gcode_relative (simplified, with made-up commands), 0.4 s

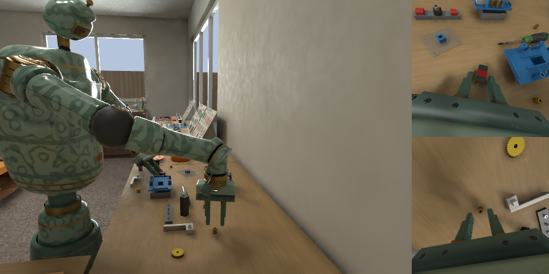R 558 -279 823, 0 0 -100, -98 20 0, 32. L 353 182 815, 66 -26 -70, -37 -93 0, 34. Base. Camera 455 -958 1216, 11 97 -20, 99 -11 1

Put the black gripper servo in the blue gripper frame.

T2 G91 G1 X13.3 Y-3.6 Z-13.0 A0.0 B0.0 C0.1 S33.9
